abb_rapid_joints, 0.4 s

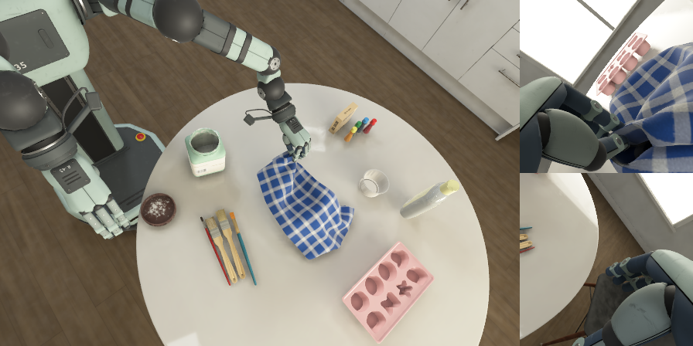R joints 149 0 44 87 45 -24 -3, 561 -27 328, 0 0 -100, 100 0 0, 81, tips 13 -10 103, 18 89 104, 3 90 105, -11 90 102. L joints 112 4 -49 83 -48 33 1, 630 413 119, 36 0 -93, -93 0 -36, 0, tips 13 -30 103, 18 -40 105, 2 -38 105, -11 -38 102. Torso joints 661. Camera 816 17 833, -26 36 -90, 63 77 12
T_ROB_R: MoveAbsJ [149.1,0.0,43.9,86.7,44.9,-24.4,-2.7], vmax, fine, tool0;
T_ROB_R: g_MoveTo 80.6;
T_ROB_R: Set_thumb [12.5,-10.3,103.3];
T_ROB_R: Set_index [17.8,89.0,104.3];
T_ROB_R: Set_middle [3.3,89.6,105.3];
T_ROB_R: Set_ring [-10.6,89.9,102.2];
T_ROB_L: MoveAbsJ [111.6,4.2,-48.6,83.4,-48.0,32.5,1.0], vmax, fine, tool0;
T_ROB_L: g_MoveTo 0.0;
T_ROB_L: Set_thumb [12.9,-30.2,103.4];
T_ROB_L: Set_index [18.4,-40.4,105.0];
T_ROB_L: Set_middle [2.3,-38.2,105.1];
T_ROB_L: Set_ring [-10.5,-37.9,101.8];
Set_torso [661.4];

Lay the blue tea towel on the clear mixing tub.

T_ROB_R: MoveAbsJ [149.1,0.0,43.8,86.6,44.9,-24.5,-2.7], vmax, fine, tool0;
T_ROB_L: MoveAbsJ [108.2,1.8,-47.4,84.5,-44.5,30.7,4.3], vmax, fine, tool0;
T_ROB_L: g_MoveTo 0.4;
T_ROB_L: Set_thumb [16.5,-55.9,91.3];
T_ROB_L: Set_index [15.3,-22.8,95.4];
T_ROB_L: Set_middle [4.7,-30.6,100.0];
T_ROB_L: Set_ring [-10.5,-37.7,101.7];
